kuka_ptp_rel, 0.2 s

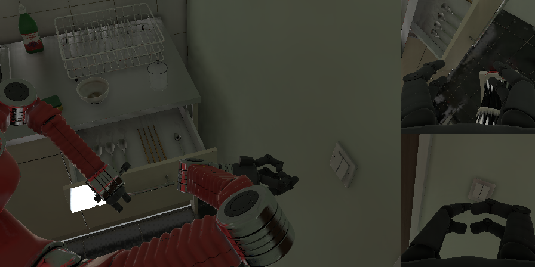R joints -34 132 20 130 37 -105 22, 481 -501 496, 49 -86 -14, 79 51 -34, 0, tips 0 0 147, 18 11 109, -18 11 108, -18 -11 108. L joints 91 5 -112 108 -112 96 6, 414 24 200, 36 36 -86, -11 -90 -42, 90, tips 18 54 147, 18 -52 147, -18 -52 147, -18 52 147. Torso joints 537. Camera -183 -583 1329, 61 30 -73, 44 -90 0

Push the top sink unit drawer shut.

L: PTP_REL {A1 -2.18, A2 -1.75, A3 -4.95, A4 -0.36, A5 -4.53, A6 0.51, A7 2.00}
L: GRIP(83.4)
L: SET_thumb({thumb_x 0.0, thumb_y -1.6, thumb_z 0.0})
L: SET_index({index_x 0.0, index_y 3.3, index_z 0.0})
L: SET_middle({middle_x 0.0, middle_y 3.3, middle_z 0.0})
L: SET_ring({ring_x 0.0, ring_y -2.8, ring_z 0.0})
